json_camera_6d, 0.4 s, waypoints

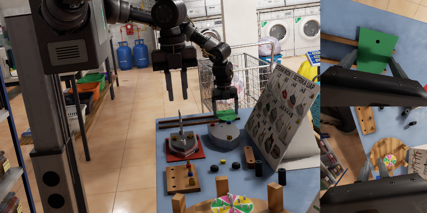R 46 -29 976, 11 96 27, 99 -11 -3, 25. L 305 30 1757, 12 95 28, 99 -12 -2, 89. Base. Camera 582, -12 -95 -28
{"right": {"position": [0.046, -0.029, 0.976], "rotation": [-0.006, -0.274, 0.962, 0.993, -0.112, -0.025], "gripper": 0.025}, "left": {"position": [0.305, 0.030, 1.757], "rotation": [-0.017, -0.282, 0.959, 0.993, -0.117, -0.017], "gripper": 0.089}, "base": [0.000, 0.000, 0.000]}

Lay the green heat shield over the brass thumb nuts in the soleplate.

{"right": {"position": [0.046, -0.029, 0.976], "rotation": [-0.006, -0.274, 0.962, 0.993, -0.112, -0.025], "gripper": 0.025}, "left": {"position": [0.294, 0.006, 1.738], "rotation": [-0.016, -0.282, 0.959, 0.993, -0.118, -0.018], "gripper": 0.078}, "base": [0.000, 0.000, 0.000]}
